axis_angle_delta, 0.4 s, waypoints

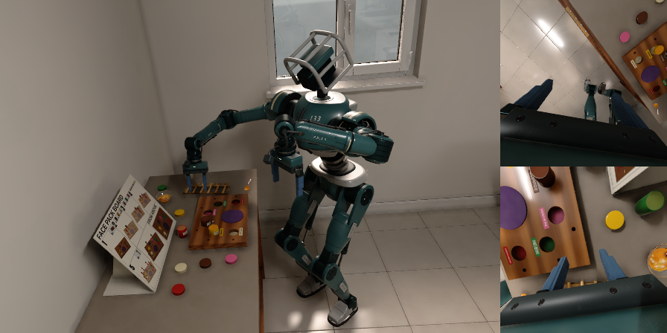R 536 -293 98, 16 21 -96, 82 -57 1, 58. L 469 299 351, 0 0 -100, 0 -100 0, 110. Base. Camera 1138 1156 1017, -46 -75 -47, -82 57 -9

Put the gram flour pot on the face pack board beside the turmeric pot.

right position: -4.2 -15.0 -0.9; rotation: -0.16 0.99 0.00 0.5
base: 0.0 0.0 0.0
